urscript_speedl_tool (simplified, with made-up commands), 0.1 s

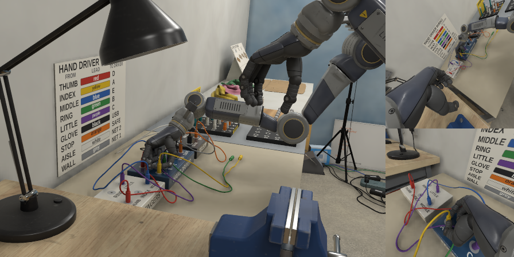R -70 454 1104, 7 86 -51, -99 0 -14, 1, tips 18 35 107, 19 56 109, 7 45 62, -10 43 56, -22 42 51. L 159 161 763, -5 100 -2, 70 2 -72, 47, tips 15 -16 124, 21 -78 125, 4 -78 126, -12 -78 122, -27 -80 110. Base. Camera 500, 2 28 96, 100 -6 0

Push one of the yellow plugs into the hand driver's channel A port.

right: speedl(in_tool([0.000, 0.000, 0.000, 0.00, 0.00, 0.00]), a=5)
right: rq_move(255)
right: set_thumb([-0.010, -0.095, 0.045])
right: set_index([-0.019, 0.105, 0.045])
right: set_middle([0.000, 0.005, 0.032])
right: set_ring([0.000, -0.016, 0.031])
right: set_little([0.005, -0.010, 0.021])
left: speedl(in_tool([0.000, 0.000, 0.000, 0.00, 0.00, 0.00]), a=5)
left: rq_move(130)
left: set_thumb([0.000, 0.000, 0.000])
left: set_index([0.000, 0.000, 0.000])
left: set_middle([0.000, 0.000, 0.000])
left: set_ring([0.000, 0.000, 0.000])
left: set_little([0.000, 0.000, 0.000])
set_base([0.000, 0.000, 0.00])
